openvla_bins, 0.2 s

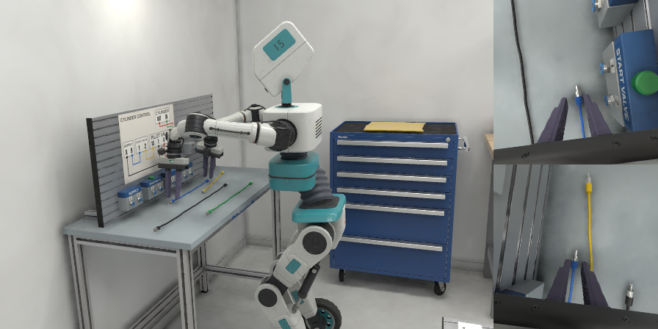R -194 53 2411, -9 89 44, 92 25 -30, 22. L -322 135 2089, -3 100 6, -93 -5 36, 34. Base. Camera 621, -4 -97 -22

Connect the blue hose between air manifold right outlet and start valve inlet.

126 138 131 128 127 127 45 128 135 129 128 129 128 67 128 128 128
